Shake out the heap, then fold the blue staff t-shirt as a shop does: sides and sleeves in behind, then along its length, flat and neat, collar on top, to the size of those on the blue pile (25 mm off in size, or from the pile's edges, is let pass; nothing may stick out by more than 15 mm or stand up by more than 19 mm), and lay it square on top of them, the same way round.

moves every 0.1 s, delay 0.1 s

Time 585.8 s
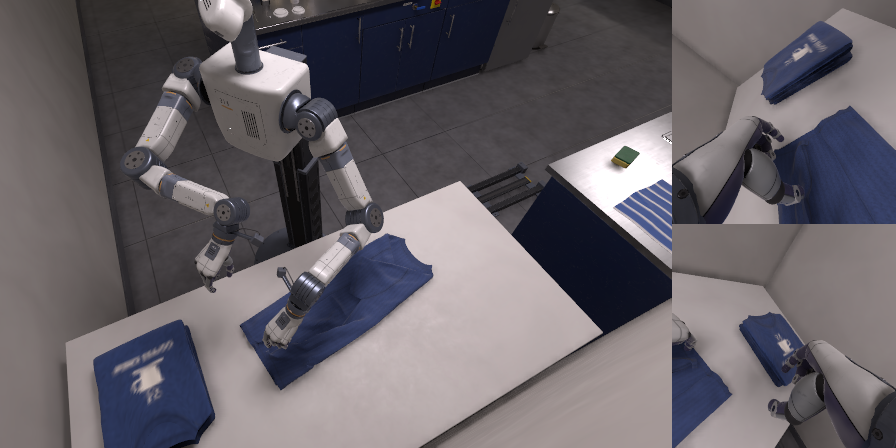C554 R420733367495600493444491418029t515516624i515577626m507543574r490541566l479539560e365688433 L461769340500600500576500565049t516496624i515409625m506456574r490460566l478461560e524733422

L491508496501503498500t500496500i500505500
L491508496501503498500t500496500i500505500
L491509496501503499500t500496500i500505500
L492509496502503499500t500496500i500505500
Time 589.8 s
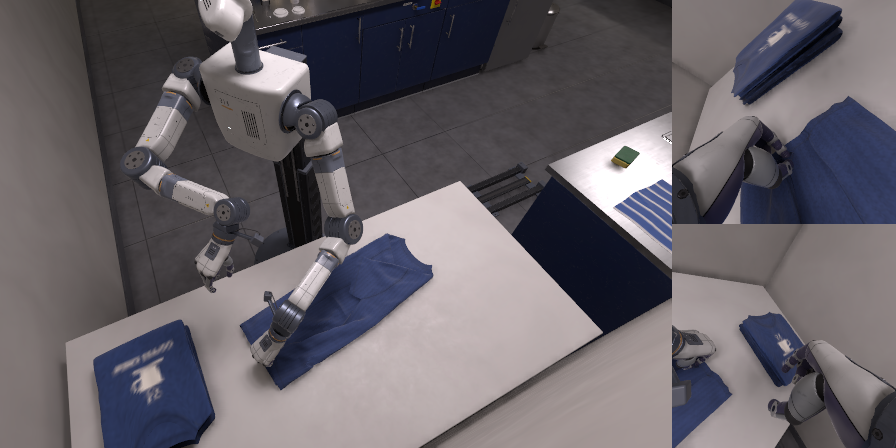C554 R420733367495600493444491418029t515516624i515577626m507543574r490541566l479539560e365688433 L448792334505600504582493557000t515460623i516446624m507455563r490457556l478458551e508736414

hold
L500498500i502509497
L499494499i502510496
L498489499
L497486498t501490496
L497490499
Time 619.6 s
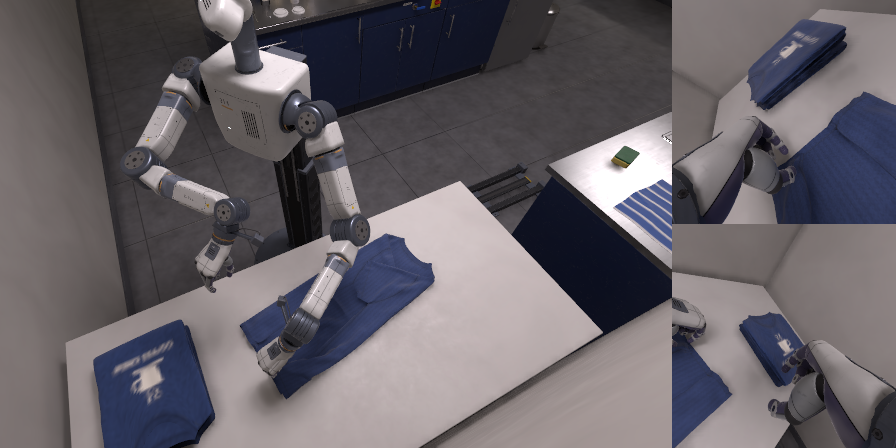C554 R420733367495600493444491418029t515516624i515577626m507543574r490541566l479539560e365688433 L456779324503600502588497547010t515470624i515435625m506456573r491460565l479461559e511728406

L495521499500506499500
L498521500500504499500i500499501
L500519500
L500516500
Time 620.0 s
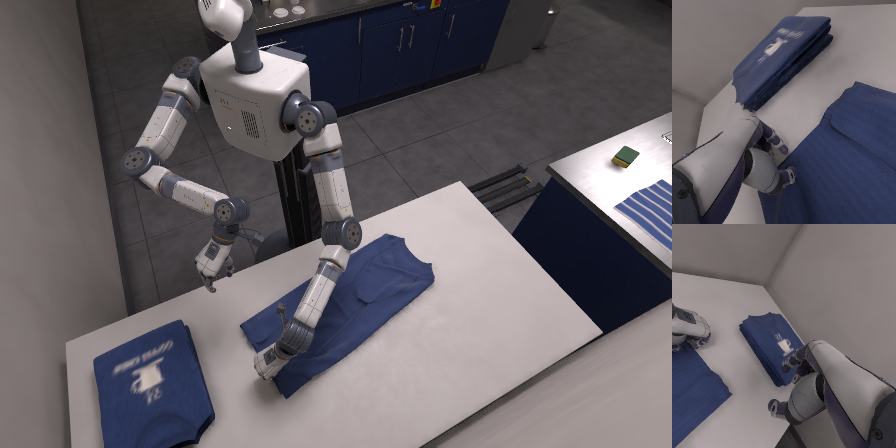C554 R420733367495600493444491418029t515516624i515577626m507543574r490541566l479539560e365688433 L453787324505600502592495539011t515471624i516434625m506456574r490460566l478461560e505727403

L500510500
hold
hold
hold
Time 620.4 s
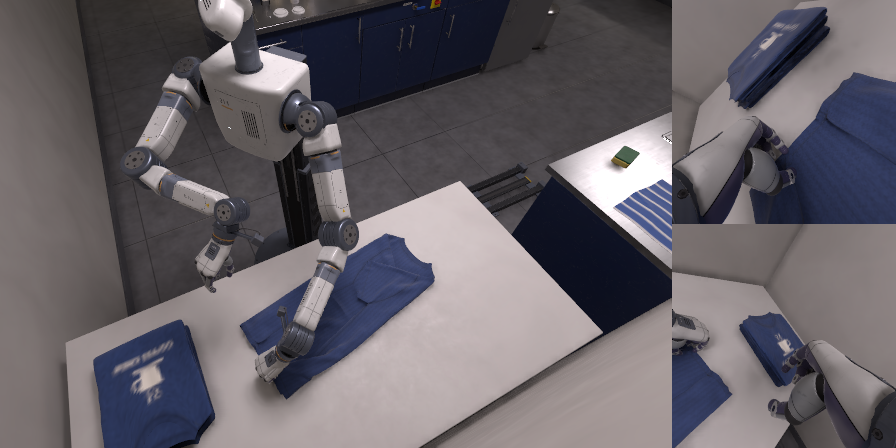C554 R420733367495600493444491418029t515516624i515577626m507543574r490541566l479539560e365688433 L453792324505600502592494538012t515472624i516434625m506456574r491460566l478461560e504728403

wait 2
L499501499t500494499i500506499m500500499r500500499l501500499
Lt501489497i501511497m500500497r500500497l501500497
Lt501486496i502514496
L499500500m500500497r499500497l501500497
Lm500500497r499500497l501500497
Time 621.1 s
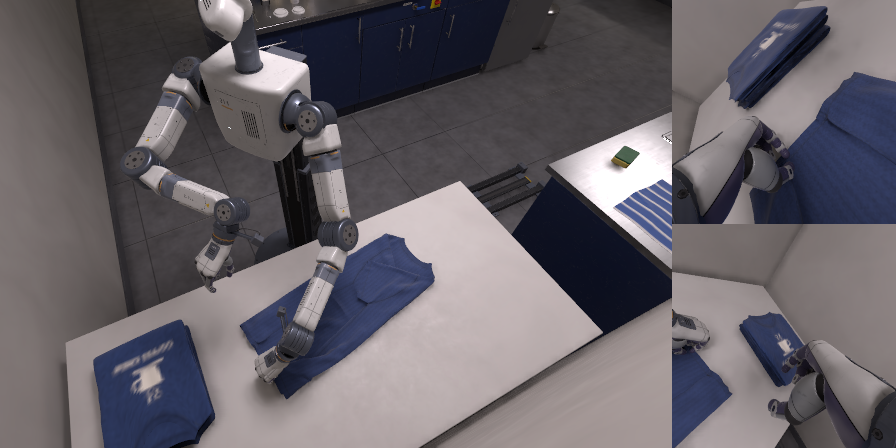C554 R420733367495600493444491418029t515516624i515577626m507543574r490541566l479539560e365688433 L453792323505600502592494538000t516462622i517445623m506456572r491460564l479461558e503728403

L498500499t500495499m500500497r500500497
Lt500494499i500505499m500500497r500500497l500500498
L498500499i501506498m500500497r500499497l500500498
Lt501493498i501507498m500500497l500500498
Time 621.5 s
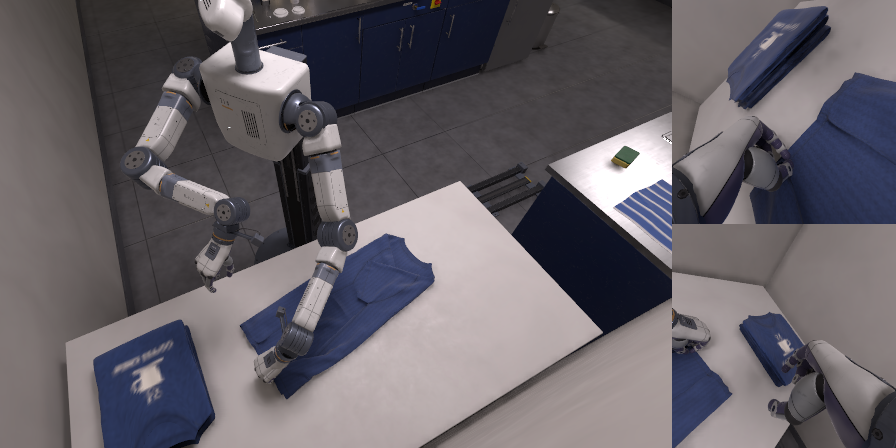C554 R420733367495600493444491418029t515516624i515577626m507543574r490541566l479539560e365688433 L453792323505600502592494538000t516461622i517445623m506456568r490460560l479461555e503728403

Lt501492498i501508498m500500497r500499497l500499498
L499500500m500500497
Lm500499498r500499498l500499499
Lt501490497i502509497m500499498l500499499
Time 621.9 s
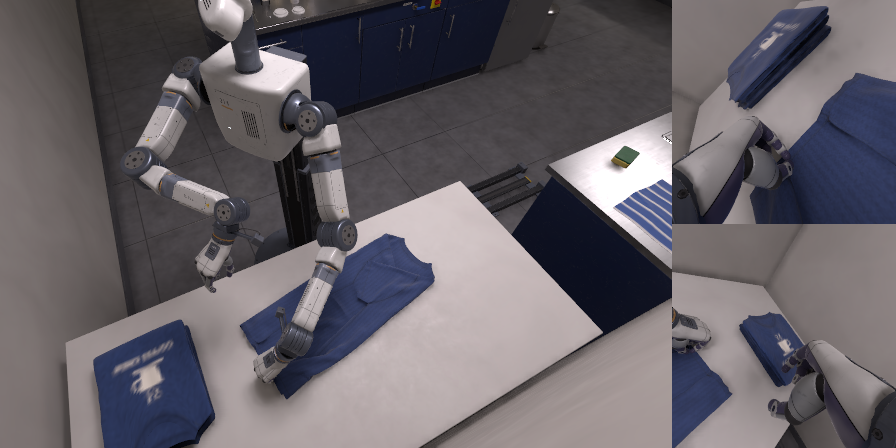C554 R420733367495600493444491418029t515516624i515577626m507543574r490541566l479539560e365688433 L452792323505600502592494538000t516461623i516446624m507456564r490459557l479460552e502728403

Lr499499499
Li502510496r499499499l500499499
Lt500489496
L500499500
L499496500
L499493500
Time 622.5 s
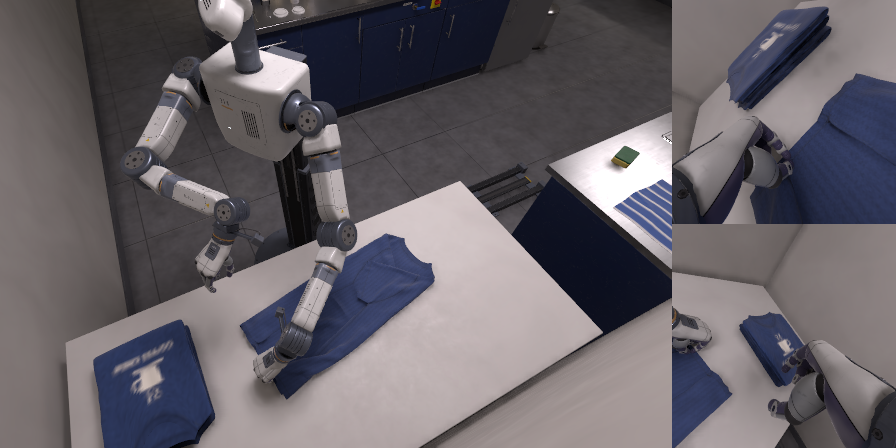C554 R420733367495600493444491418029t515516624i515577626m507543574r490541566l479539560e365688433 L452792323505600502592494538000t516461623i517446624m507455562r490457556l478458551e502728403

L499491499
L499490499
L499493499
hold
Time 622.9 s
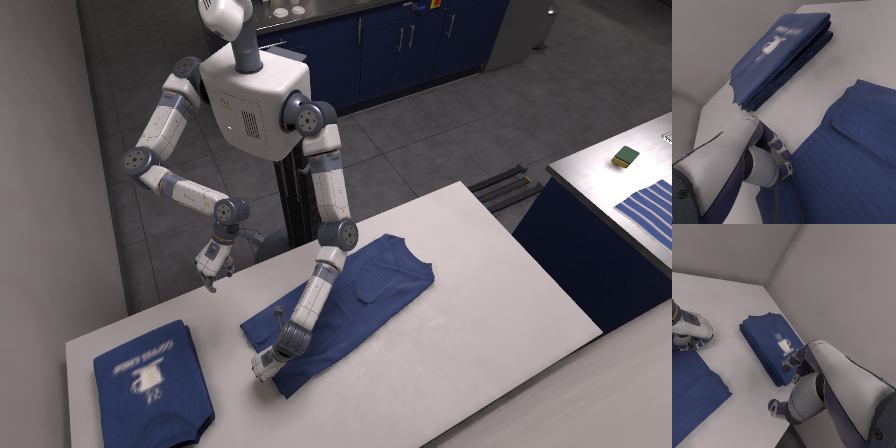C554 R420733367495600493444491418029t515516624i515577626m507543574r490541566l479539560e365688433 L451789323505600502592494538000t516461623i517446624m507455562r490457556l478458551e503727402

hold
L498498499
L497497498
L495496498
L495496498
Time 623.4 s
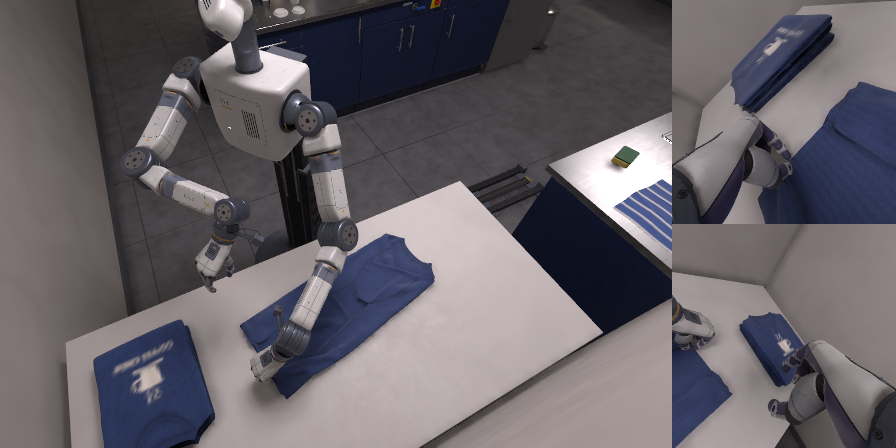C554 R420733367495600493444491418029t515516624i515577626m507543574r490541566l479539560e365688433 L451787322505600502592494538000t516461623i517446624m507455562r490457556l478458551e503727402

L495496498
L496496498
hold
hold
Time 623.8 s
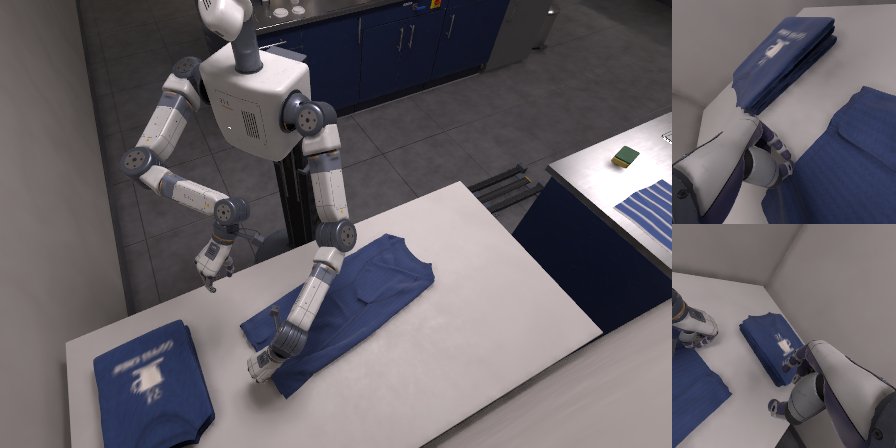C554 R420733367495600493444491418029t515516624i515577626m507543574r490541566l479539560e365688433 L449786322505600502592494538000t516461623i517446624m507455562r490457556l478458551e502726401

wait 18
L498501500
L496501500
L494502500
L494502499
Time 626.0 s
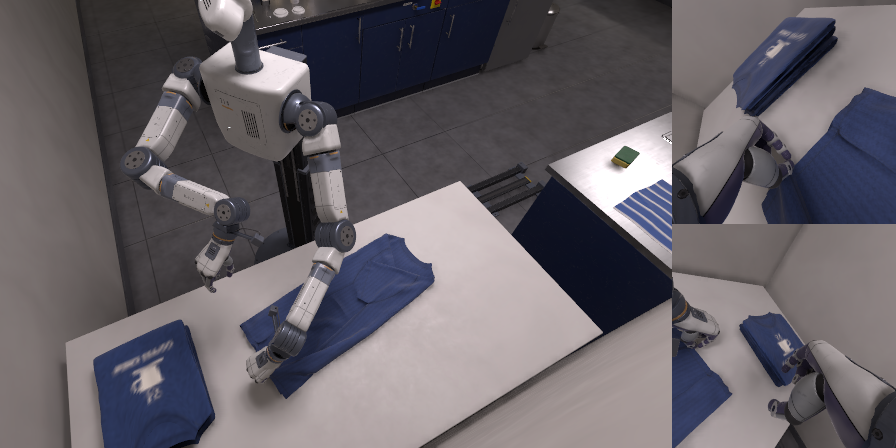C554 R420733367495600493444491418029t515516624i515577626m507543574r490541566l479539560e365688433 L448786321505600502592494538000t516461623i517446624m507455562r490457556l478458551e501726401

L494502499
L495501499
L497501500
hold
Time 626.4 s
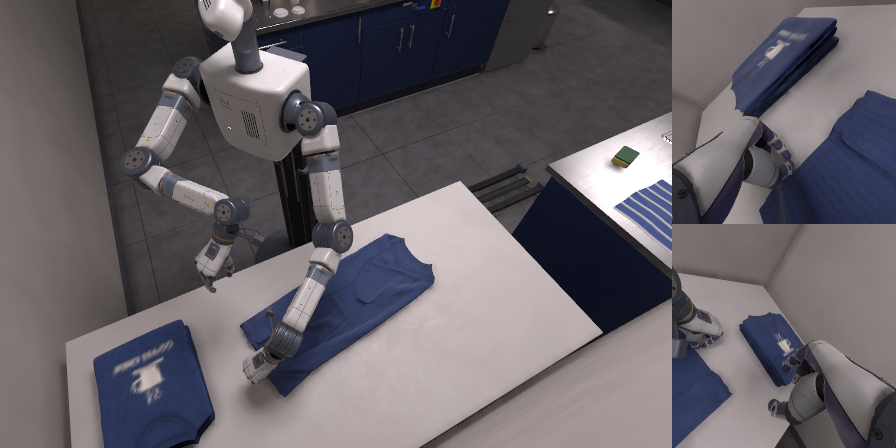C554 R420733367495600493444491418029t515516624i515577626m507543574r490541566l479539560e365688433 L446787321505600502592494538000t516461623i517446624m507455562r490457556l478458551e499726400

hold
hold
L502503501
L504506502
L505507502
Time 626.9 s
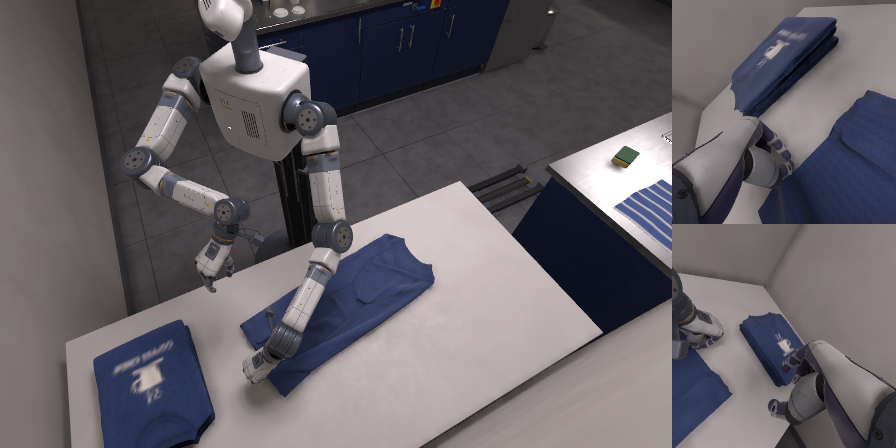C554 R420733367495600493444491418029t515516624i515577626m507543574r490541566l479539560e365688433 L446787321505600502592494538000t516461623i517446624m507455562r490457556l478458551e499726400

L505507501
L504506501
L503504501
L502502501t500493498i500507498m500500502r500501502l500501501
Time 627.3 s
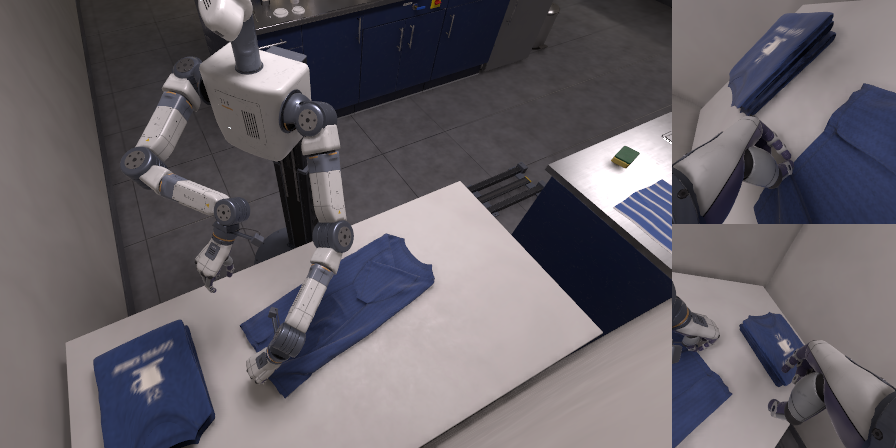C554 R420733367495600493444491418029t515516624i515577626m507543574r490541566l479539560e365688433 L448790322505600502592494538000t516461623i517446624m507455562r490457556l478458551e499727401

Lt500502500i499498500m500501507r500501504l501501503
Lt499508501i498493501m500500507r500502508l501502507
Lt500509501i499491501m500501508r500501505l501501505
Lt500506501i499494501
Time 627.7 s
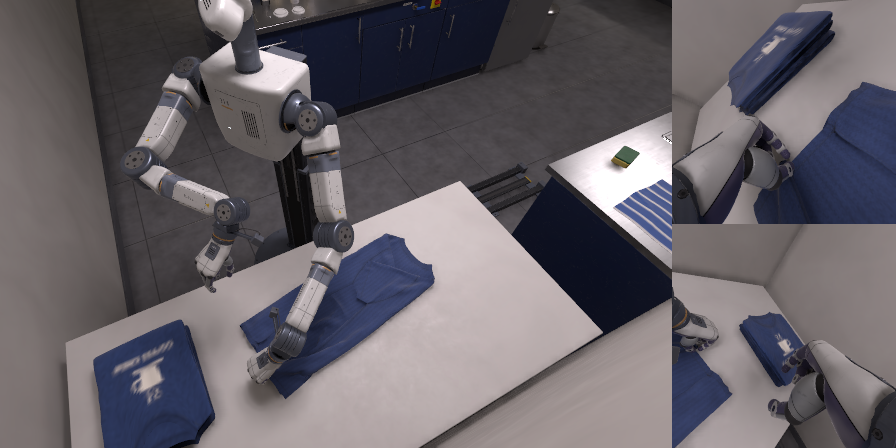C554 R420733367495600493444491418029t515516624i515577626m507543574r490541566l479539560e365688433 L448790322505600502592494538000t515463623i516443624m507456568r490459560l478460554e500727401

Lt500505500i499495500m500501504r500500502l500500502
L500498500
L500496500t500505500i500495500r500500502l500500502
L500492500r500500502
